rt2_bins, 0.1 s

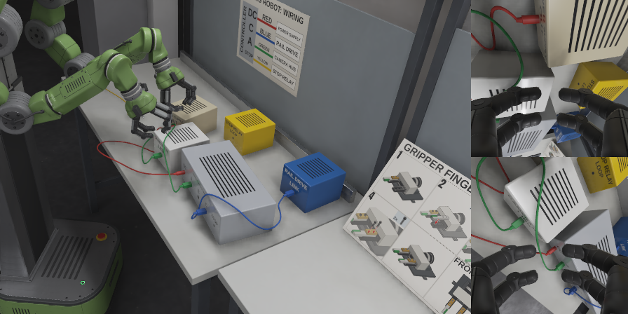R 463 -87 966, 46 11 -88, 89 0 46, 30, tips 18 -23 131, 18 23 130, -18 23 131, -18 -23 130. L 514 92 959, 47 -13 -87, 68 68 27, 20, tips 18 18 131, 18 -18 131, -18 -18 131, -18 18 131. Base. Camera 710 -1270 1726, 0 82 -57, 100 5 7

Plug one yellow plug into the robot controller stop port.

0 128 127 128 128 128 128 194 128 128 128 128 128 128 128 128 128 128 128 128 128 127 128 128 128 128 214 128 128 128 128 128 128 128 128 128 128 128 128 128 129 130
